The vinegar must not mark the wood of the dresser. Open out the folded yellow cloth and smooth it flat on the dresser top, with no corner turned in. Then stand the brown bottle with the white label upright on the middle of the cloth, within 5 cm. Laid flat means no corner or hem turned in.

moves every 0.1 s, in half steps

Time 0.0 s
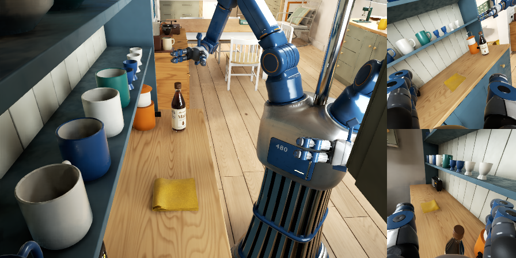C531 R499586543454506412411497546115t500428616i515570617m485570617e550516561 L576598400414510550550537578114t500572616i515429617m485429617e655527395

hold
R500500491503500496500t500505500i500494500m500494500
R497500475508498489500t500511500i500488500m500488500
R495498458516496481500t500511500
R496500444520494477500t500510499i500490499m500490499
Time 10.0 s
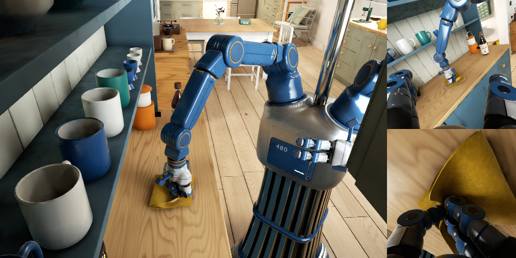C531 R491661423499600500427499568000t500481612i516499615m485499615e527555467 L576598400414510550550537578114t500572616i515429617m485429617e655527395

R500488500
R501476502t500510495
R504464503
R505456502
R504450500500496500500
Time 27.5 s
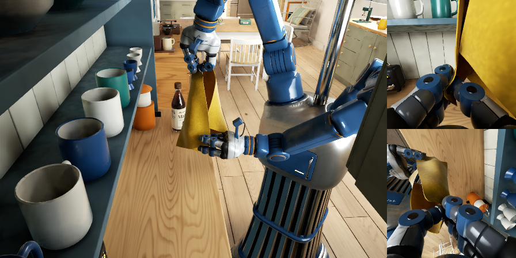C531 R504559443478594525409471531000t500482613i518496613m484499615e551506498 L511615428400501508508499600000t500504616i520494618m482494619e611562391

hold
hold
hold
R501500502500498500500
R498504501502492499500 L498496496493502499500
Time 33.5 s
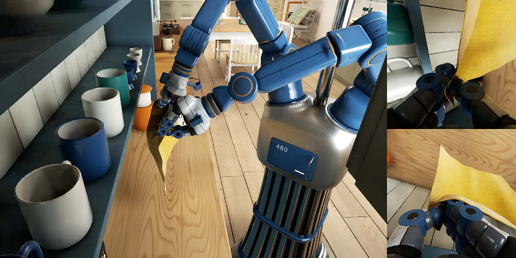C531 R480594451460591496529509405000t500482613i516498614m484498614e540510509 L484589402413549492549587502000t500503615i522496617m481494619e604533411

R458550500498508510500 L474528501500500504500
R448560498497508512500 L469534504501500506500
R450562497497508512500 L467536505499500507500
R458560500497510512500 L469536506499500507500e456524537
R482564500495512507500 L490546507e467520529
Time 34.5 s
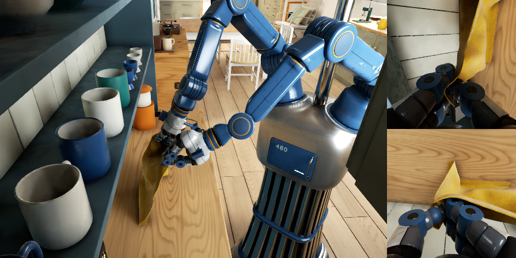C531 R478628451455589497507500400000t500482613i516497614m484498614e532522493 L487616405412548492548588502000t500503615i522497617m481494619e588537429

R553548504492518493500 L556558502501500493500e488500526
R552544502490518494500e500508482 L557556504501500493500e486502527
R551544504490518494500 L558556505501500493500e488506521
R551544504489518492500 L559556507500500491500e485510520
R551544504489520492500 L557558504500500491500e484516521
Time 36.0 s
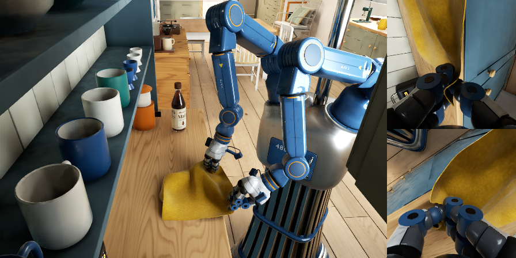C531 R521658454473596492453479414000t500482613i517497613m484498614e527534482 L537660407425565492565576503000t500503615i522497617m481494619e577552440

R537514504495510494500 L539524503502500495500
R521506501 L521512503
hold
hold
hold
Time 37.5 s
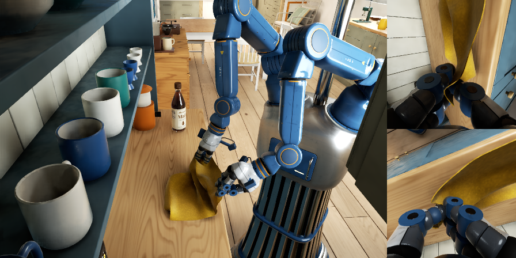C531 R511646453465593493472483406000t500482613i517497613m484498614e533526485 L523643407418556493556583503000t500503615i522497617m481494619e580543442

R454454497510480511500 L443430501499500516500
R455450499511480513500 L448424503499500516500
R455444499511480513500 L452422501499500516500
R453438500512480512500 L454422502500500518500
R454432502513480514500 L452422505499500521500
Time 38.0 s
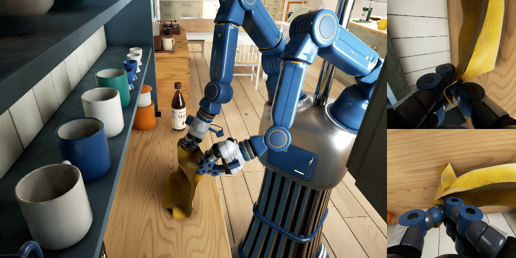C531 R498631453455589495492491401000t500482613i517497613m484497614e538518490 L509622407410542492542591502000t500503615i522497617m481494618e584535445

R458430500513480514500 L449422504499500521500
R462430498512480512500 L447424501498500519500
R459430498512480512500 L446426499500500518500
R447434496511480515500 L444430498501500520500
R434450496512482516500 L434446501499500521500
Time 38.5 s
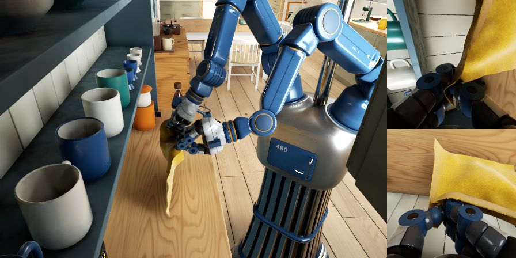C531 R485612452445583495512502401000t500482613i517497613m483497614e541512498 L493601407403525492525597501000t500503615i522497617m481494618e586531446

R424468499511486519500 L422466504499500521500
R416492500508488521500 L417488502500498518500
R411508500507490523500 L417508498499498516500
R412516498505494524500 L418518499499500516500
R415518494504494522500 L422522500498500514500
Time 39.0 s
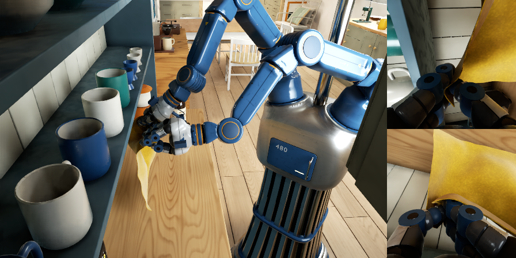C531 R461612451430571496519513403000t500482613i517497613m483497614e536518493 L469601407401509492509600500000t500503615i522497617m481494618e577547445

R428518497502494519500 L436520500499500512500
R445514500502496513500 L452516501500498509500
R471508500501498506500 L476508500
R494502501500500504500 L496502500
hold
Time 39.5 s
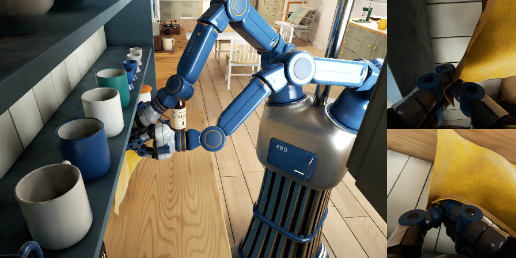C531 R451615450424565495520516403000t500482613i517497613m483497614e531525489 L460603407400504492504600500000t500503615i522497617m481494618e574561442

hold
hold
hold
hold
hold
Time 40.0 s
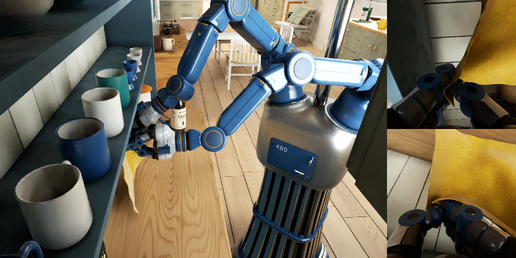C531 R451615450424565495520516403000t500482613i517497613m483497614e531525489 L461604407400504491504600500000t500503615i522497617m481494618e574561442

hold
hold
hold
hold
hold
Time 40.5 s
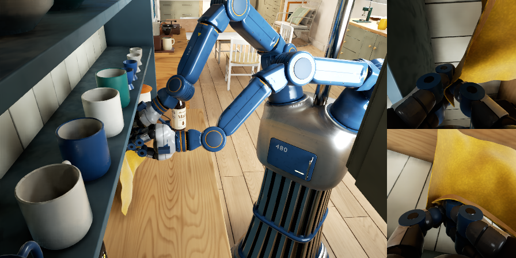C531 R451615450424565495520516403000t500482613i517497613m483497614e531525489 L461604407400504491504600500000t500503615i522497617m481494618e574561442

hold
hold
hold
hold
hold
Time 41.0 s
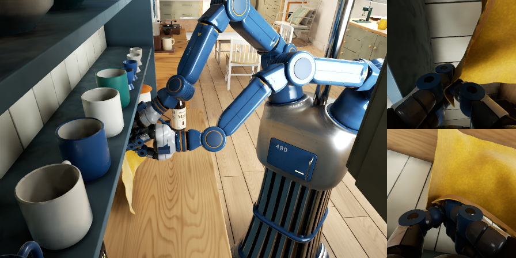C531 R451615450424565495520516403000t500482613i517497613m483497614e531525489 L461604407400504491504600500000t500503615i522497617m481494618e574561442

hold
hold
hold
hold
hold
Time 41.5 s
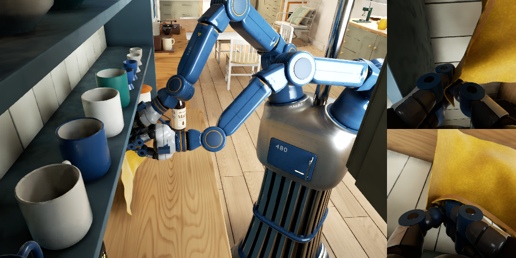C531 R451615450424565495520516403000t500482613i517497613m483497614e531525489 L461604407400504491504600500000t500503615i522497617m481494618e574561442

hold
hold
hold
hold
hold
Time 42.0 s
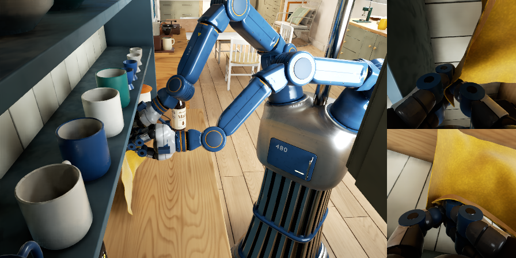C531 R451615450424565495520516403000t500482613i517497613m483497614e531525489 L461604407400504491504600500000t500503615i522497617m481494618e574561442

hold
hold
hold
R521506501500500496500 L520504499500500496500
R546516503497502490500 L541512498500500491500
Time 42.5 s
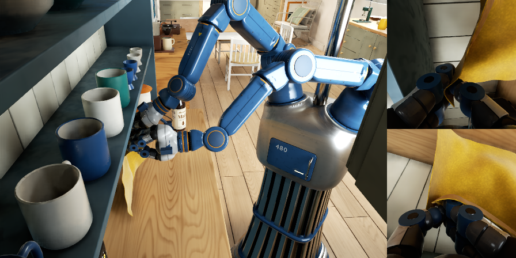C531 R454616450426567495520515403000t500482613i517497613m483497614e532524489 L463605407401507491507600500000t500502615i522497617m481494618e574559443

R566522504496504487500 L563516497499500489500
R579528507497506484500 L578522496500500487500
R584532504497506484500 L588524498501500484500
R587536501496504482500 L591524501500500482500
R588538502498504481500 L591526501500500482500
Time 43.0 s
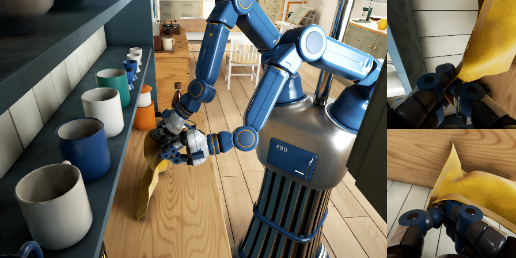C531 R476624451437577495518508402000t500482613i517497613m483497614e535521490 L486612407403521491521598501000t500503615i522497617m481494618e578545445

R585540506496506482500 L588530502501502484500
R574544507491512482500 L583540502502502481500
R563548503489520481500 L576548501501500479500
R557548504486522480500 L569554500501500479500
R555548505486524480500 L563560503501500479500
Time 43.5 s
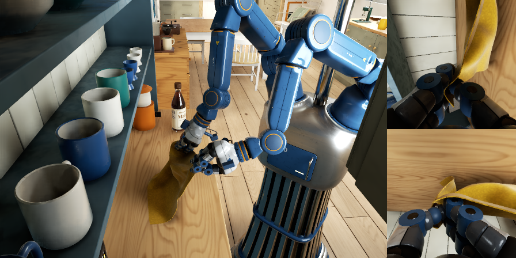C531 R495637452450587495503496400000t500482613i517497613m483497614e534522488 L507624407408538492538592502000t500502615i522497617m481494618e582538446

R555548505484524481500 L563562506501500479500
R554550507485524483500 L563564506501500479500
R554546505485524483500 L563564503499500480500
R553542504485526483500 L565566502500500482500
R552540502486526485500 L563566503501500484500
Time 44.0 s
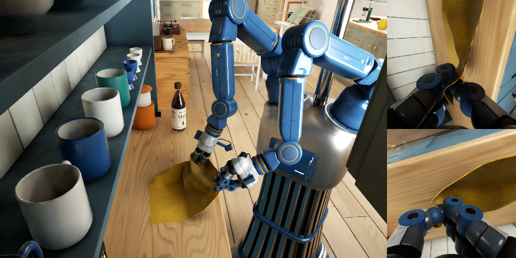C531 R510650453464593493477484404000t500482613i517497613m483497614e530528486 L525643408416554492554584503000t500502615i522497617m481494619e580542445

R552540502487526486500 L558566501501500484500e490526485
R551538500487528486500 L557564499500502482500
R549536501487528486500 L556562497500502482500
R543526502489522487500 L549550496502500486500
R532514502491516491500 L537536498501498488500
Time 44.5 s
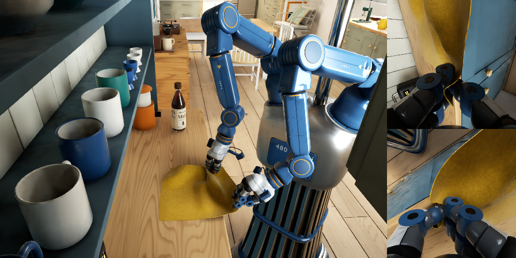C531 R523659453474596490453478415000t500482613i517497613m483497614e524536485 L540659408425566493566575503000t500502615i522497617m481494619e577551441

R519506502496508495500 L520518499
R508502503499502498500 L506506499
hold
hold
hold
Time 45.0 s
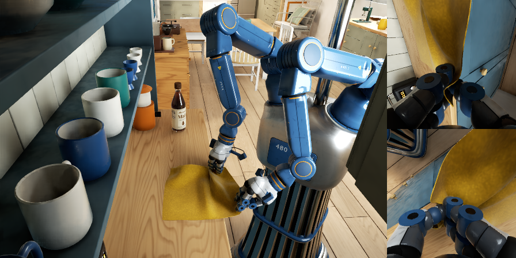C531 R525660454475596490450478416000t500482613i517497613m483497614e523537486 L541660408426567493567574504000t500502615i522497617m481494619e577552441

hold
R489488501504494503500 L487484504502502504500
R479478501507486505500 L471470505501502506500
R469468504509476509500 L457454507498500510500
R459462506512472512500 L445442511499500512500
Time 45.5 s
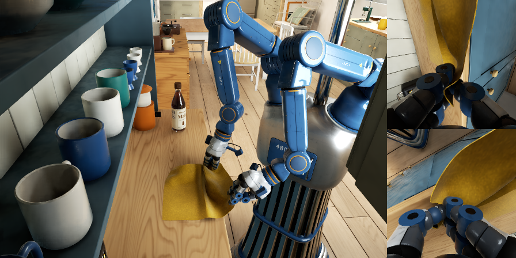C531 R519654454471595491463481409000t500482613i517497613m483497614e526533486 L534653409422563493563578503000t500502615i522497617m481494619e578548442

R454458506515470513500 L443438514500500513500
R455456504515470513500e529464501 L443438512500500513500
R456456506514470511500e527466505 L445438511500500513500
R457456507514470511500 L449438509501500515500
R458450509515470513500 L447434510499500516500
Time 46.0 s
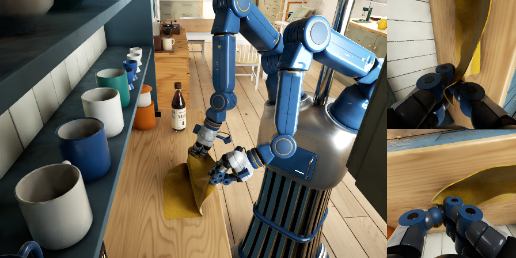C531 R506642456462592495493491401000t500482613i517497613m483497614e533523488 L518635412415552493552586503000t500502615i522497617m481494619e581539447

R458442509515472513500 L445430511499500516500
R453436509514472511500 L443424512500500518500
R452432510516472510500 L444420513499500521500
R455428508517474512500 L446416512499500521500
R461426506517474512500 L449416513499500521500
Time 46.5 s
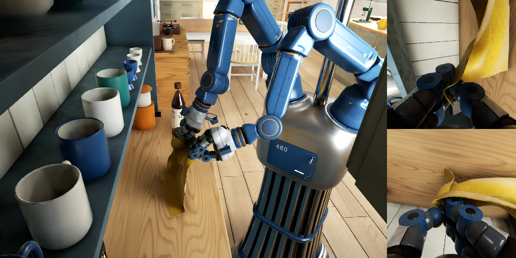C531 R493623458453588497519506402000t500482613i517497613m483497614e539514497 L502614415407536493536593502000t500502615i522497617m481494619e584532451

R459428506516472510500 L449416513499498521500
R453432509517472512500 L447420514499500521500
R441448515514476515500 L436438515499500521500
R431466518513480518500 L426460513499500521500
R417490516512484521500 L416486509500500518500
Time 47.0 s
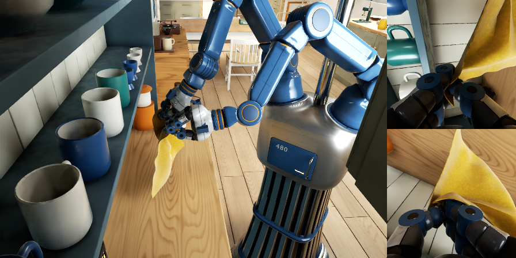C531 R477609461442581496538523411000t500482613i517497613m483497614e541510505 L484597419402517492517598501000t500502615i523497617m481494619e584532455

R406510516510488522500 L409508508499498516500
R404522517509490523500 L405520510499498516500e462582489
R410526521507490523500 L409522513500500513500e468582462
R428524517505492520500 L427518510499500512500e482568449
R448520512504494513500 L451512504498498510500e488556457
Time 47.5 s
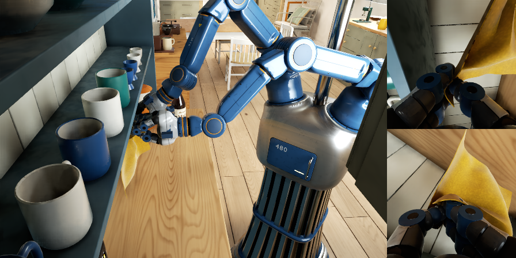C531 R454615465428570496540537416000t500482613i517497613m483497614e533519499 L460602423400505492505600500000t500502615i523497617m481494618e575552448

R471512509503496507500 L477506498e495532476
hold
L503498496501500502500
hold
hold
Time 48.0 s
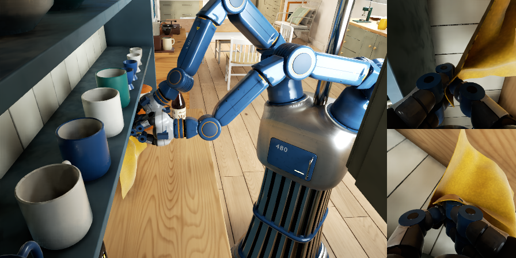C531 R452615465427568496541538417000t500482613i516497613m483497614e531521499 L458602423400503492503600500000t500502615i523497617m481494618e574557446

hold
hold
hold
hold
hold
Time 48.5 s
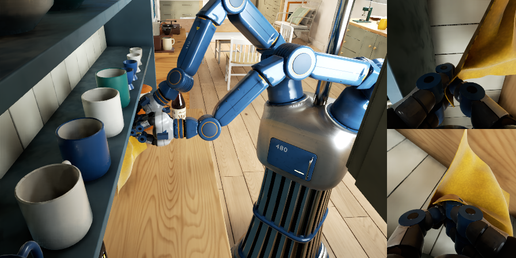C531 R452615465427568496541538417000t500482613i516497613m483497614e531521499 L458602423400503492503600500000t500502615i523497617m481494618e574557446

hold
hold
hold
hold
hold
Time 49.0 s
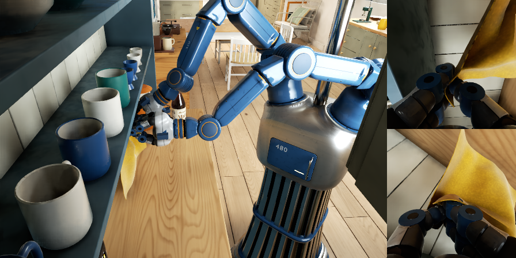C531 R452615465427568496541538417000t500482613i516497613m483497614e531521499 L458602423400503492503600500000t500502615i523497617m481494618e574557446

hold
hold
hold
hold
hold
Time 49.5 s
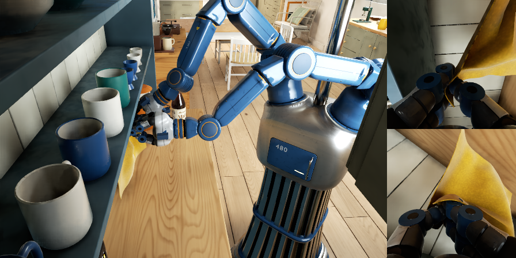C531 R452615465427568496541538417000t500482613i516497613m483497614e531521499 L458602423400503492503600500000t500502615i523497617m481494618e574557446

hold
hold
hold
hold
hold
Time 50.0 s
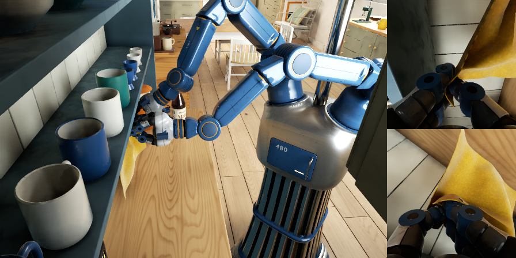C531 R452615465427568496541538417000t500482613i516497613m483497614e531521499 L458602423400503492503600500000t500502615i523497617m481494618e574557446

hold
hold
hold
hold
hold
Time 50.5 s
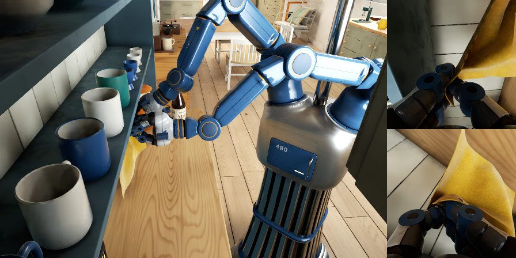C531 R452615465427568496541538417000t500482613i516497613m483497614e531521499 L458602423400503492503600500000t500503615i523497617m481494618e574557446

hold
hold
hold
hold
hold
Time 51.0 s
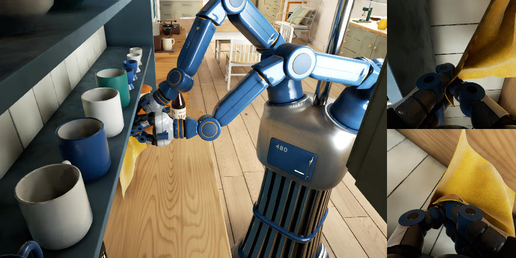C531 R452615465427568496541538417000t500482613i516497613m483497614e531521499 L458602423400503492503600500000t500502615i523497617m481494618e574557446

hold
hold
hold
R520512495499500498500 L520508486500498496500
R541522483500502496500 L540518477500498491500
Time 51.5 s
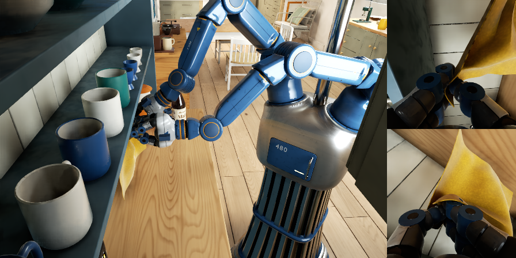C531 R454617464428569495541537417000t500482613i517497613m483497614e531521498 L461604422401506492506600501000t500502615i523497617m481494618e574555445

R562528472499502494500 L562524464500498487500
R575532466498502492500 L578528454500498482500
R582534463498502487500 L585528455500498482500
R585534464498504487500 L587528459499500485500
R584532462498504487500 L586528457501500484500
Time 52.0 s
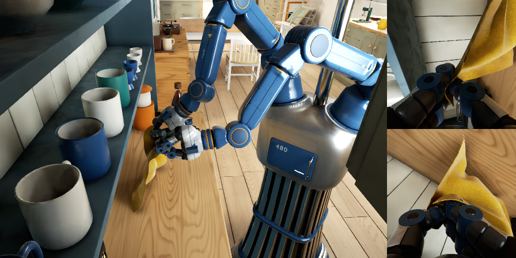C531 R474625454434575496542532415000t500482613i517497613m483497614e533521492 L482611412402520491520598501000t500502615i523497617m481494618e580543441

R584532462498504486500 L587526454501500484500
R584530462498504486500 L589526455501500484500
R581528466498504487500 L587526459501500484500
R569524473497504490500 L572522465500500487500e526478470
R551518482498502492500 L556518473501500488500
